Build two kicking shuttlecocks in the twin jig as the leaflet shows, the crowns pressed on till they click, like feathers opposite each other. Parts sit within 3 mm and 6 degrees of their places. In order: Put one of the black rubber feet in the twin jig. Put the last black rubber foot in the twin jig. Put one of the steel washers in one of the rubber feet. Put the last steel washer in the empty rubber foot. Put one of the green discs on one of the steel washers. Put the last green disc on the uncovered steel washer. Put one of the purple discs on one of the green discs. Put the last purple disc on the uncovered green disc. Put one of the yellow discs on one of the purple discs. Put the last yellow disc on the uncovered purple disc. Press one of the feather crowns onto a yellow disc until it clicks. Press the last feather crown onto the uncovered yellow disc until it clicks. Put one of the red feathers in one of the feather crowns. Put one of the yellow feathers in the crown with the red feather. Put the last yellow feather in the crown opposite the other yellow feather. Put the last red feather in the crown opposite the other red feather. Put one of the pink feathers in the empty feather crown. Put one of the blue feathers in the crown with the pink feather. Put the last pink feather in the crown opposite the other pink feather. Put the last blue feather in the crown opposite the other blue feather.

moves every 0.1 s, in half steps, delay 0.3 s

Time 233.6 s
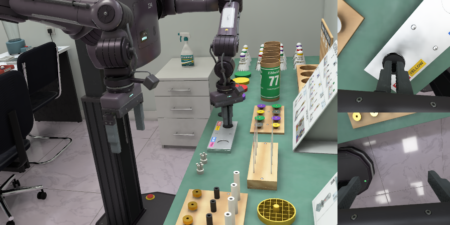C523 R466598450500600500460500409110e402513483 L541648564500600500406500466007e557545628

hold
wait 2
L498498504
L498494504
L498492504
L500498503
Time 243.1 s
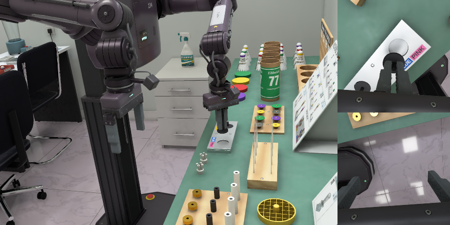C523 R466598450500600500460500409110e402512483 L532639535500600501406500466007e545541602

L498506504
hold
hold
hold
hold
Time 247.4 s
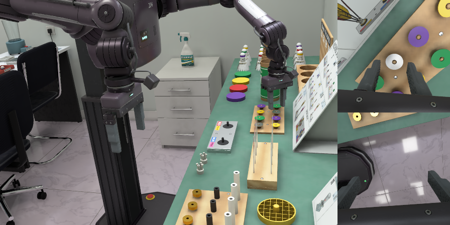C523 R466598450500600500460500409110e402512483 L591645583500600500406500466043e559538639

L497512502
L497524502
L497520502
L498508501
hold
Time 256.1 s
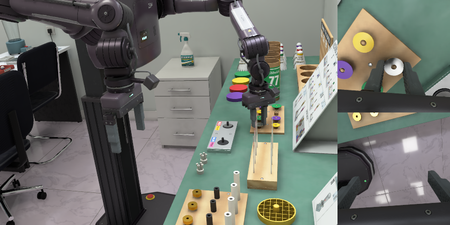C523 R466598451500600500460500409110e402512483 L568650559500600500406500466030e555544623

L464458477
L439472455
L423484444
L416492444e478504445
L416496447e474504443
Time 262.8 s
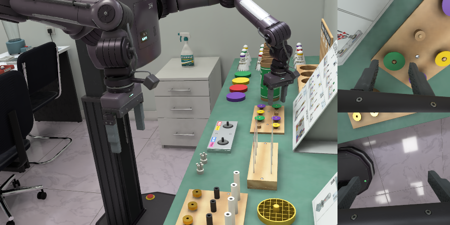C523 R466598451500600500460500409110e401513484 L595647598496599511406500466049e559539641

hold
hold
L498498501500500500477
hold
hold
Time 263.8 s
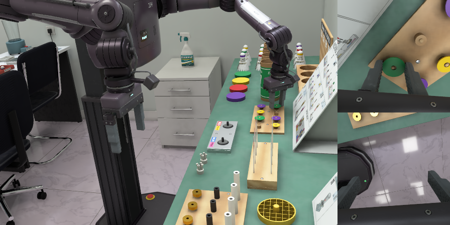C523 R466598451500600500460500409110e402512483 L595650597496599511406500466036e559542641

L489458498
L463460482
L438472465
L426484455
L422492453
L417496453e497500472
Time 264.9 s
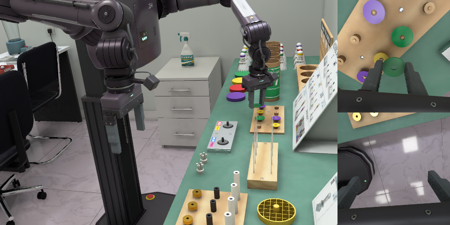C523 R466598451500600501460500409110e402513483 L569641582496599511406500466035e558538638

L419502455e488512449
L427506459e487516450
L454518477e489518464
L484526492
L497520500
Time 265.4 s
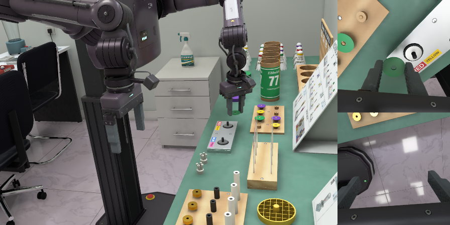C523 R466598450500600500460500409110e402513483 L546640567496599512406500466035e556537625

L500510503
hold
hold
hold
hold
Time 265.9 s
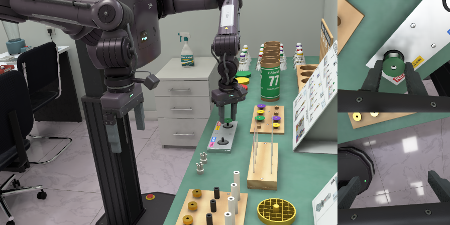C523 R466598451500600500460500409110e402513483 L540645564496599511406500466035e555541620

hold
L500500503
L500502503
L498504501
L500506500
L501506502
L500506503
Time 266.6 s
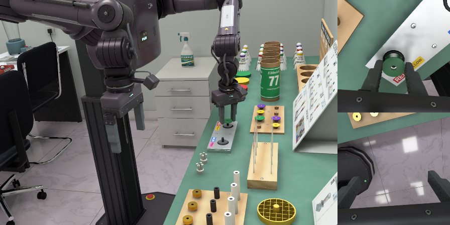C523 R466598451500600500460500409110e402513483 L540646564496599511406500466035e555541620

L500506503
L500506503
L500506503
L498506504
hold
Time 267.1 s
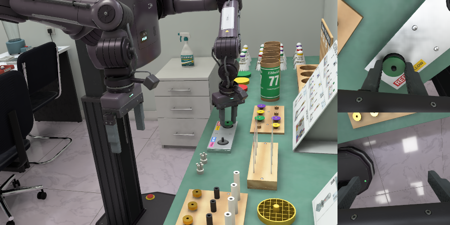C523 R466598451500600500460500409110e402513483 L541648564496599511406500466035e554543620

L498500501
hold
hold
L500498503500500500514
L500498503500500500508
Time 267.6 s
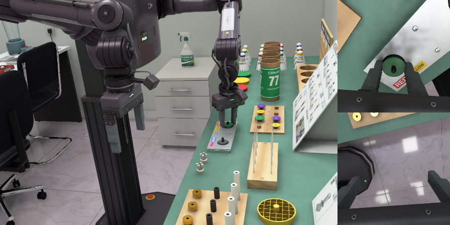C523 R466598451500600500460500409110e402513483 L541649564496599511406500466035e554543619

hold
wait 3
L500496503
L499474506
L506452508
L534452517496500498500
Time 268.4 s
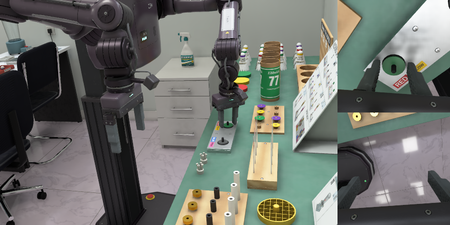C523 R466598451500600500460500409110e402513483 L541649564496599511406500466043e554543619

L566466527493500497506
L584484528490500497500e512480551
L593500527490500497500e509486543
L590506526490500497500
L582510525490500497500
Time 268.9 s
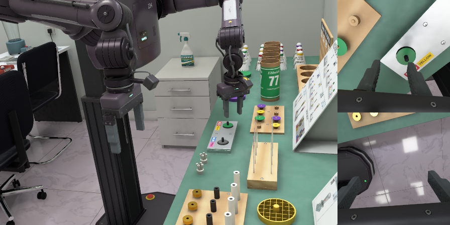C523 R466598450500600500460500409110e402513483 L548639567497600509406500466043e557538627

L553522519493500497500
L523528511
L506522505
L501512502
L500504500
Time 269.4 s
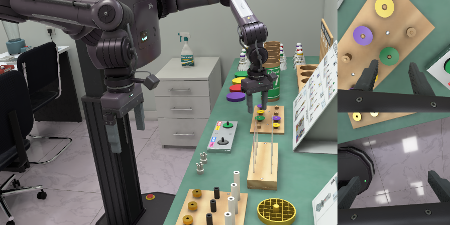C523 R466598451500600500460500409110e402513484 L571642573499600500406499466049e558537637

hold
hold
L500512500
L502522499
L502518499
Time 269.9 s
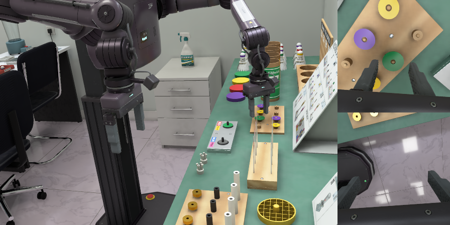C523 R466598450500600500460500409110e401513484 L572646573499600500406500466049e558539636

L503508500499500498500
hold
L498500504
hold
L498498501500500500477
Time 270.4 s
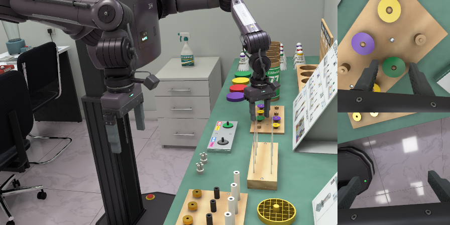C523 R466598450500600500460500409110e402513484 L573650572500600500406500466049e558542635

hold
hold
hold
hold
hold
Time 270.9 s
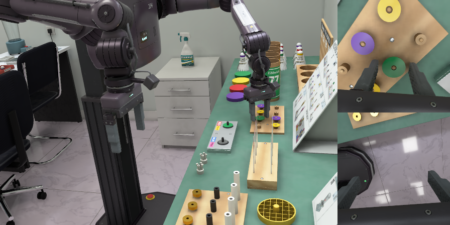C523 R466598451500600500460500409110e401513484 L572650572500600500406500466049e558542635

L500496503
L498474501
L491452494
L467454472e495476476
L441470449e492486454
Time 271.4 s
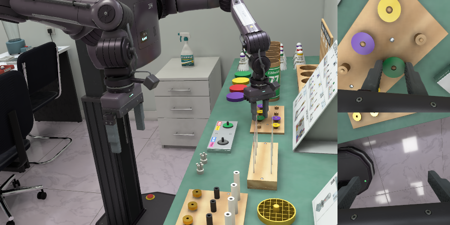C523 R466598451500600500460500409110e401513484 L573649572500600500406500466036e558542635

L429484435e489500444
L427494432e487508438
L427498436e483508436
L427498436
L426498435
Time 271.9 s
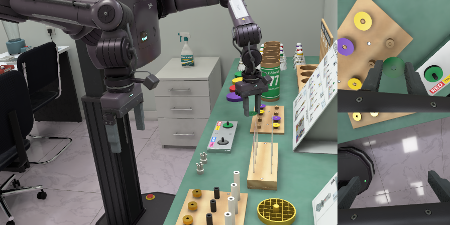C523 R466599451500600500460500409110e402513484 L561640562500600500406500466035e557537628

L428494434
L426494435
L433496440
L458512461
L482528486e481516474
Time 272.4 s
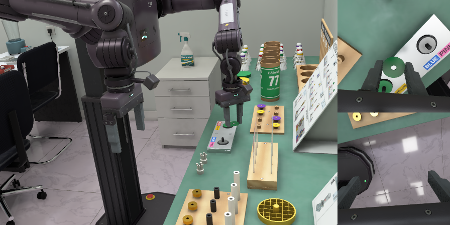C523 R466598451500600500460500409110e402512483 L541640543500600500406500466035e550541610

L497524500e491508487
L501512502
hold
hold
hold
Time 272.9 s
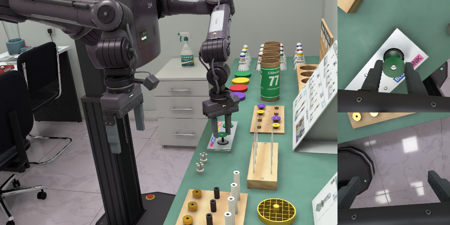C523 R466598451500600500460500409110e402512483 L531644533500600500406500466035e544544600

hold
L498502501
L500504500
L499504498
L497504500
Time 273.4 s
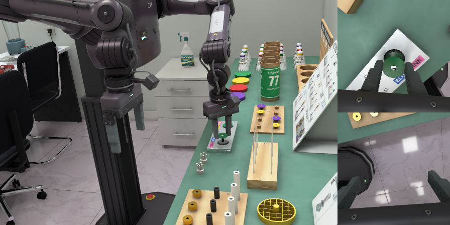C523 R466598450500600500460500409110e402512483 L532644533500600500406500466035e543544600

L497506500
L498506501
L500506503
L500510503
L500508503
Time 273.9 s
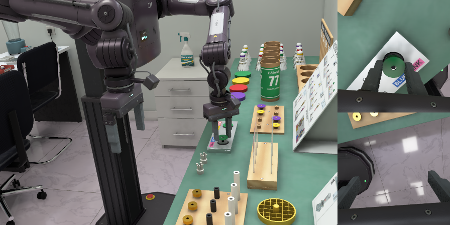C523 R466598450500600500460500409110e402512483 L531646532500600500406500466035e543545599

L500506503
L500506503
L500504503
hold
hold
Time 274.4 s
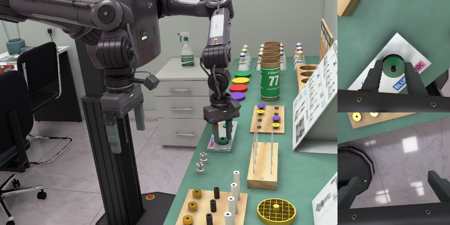C523 R466598450500600500460500409110e402512483 L532648532500600500406500466035e542547598

L497500502500500500514
L497498502500500500508
L500498503
hold
L500494503
L500474503
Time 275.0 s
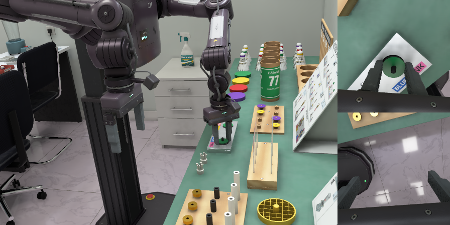C523 R466598450500600500460500409110e402512483 L531649532500600500406500466035e542547598

L506454505
L529454523
L553464540
L573482551
L582498552500500500505e526486543
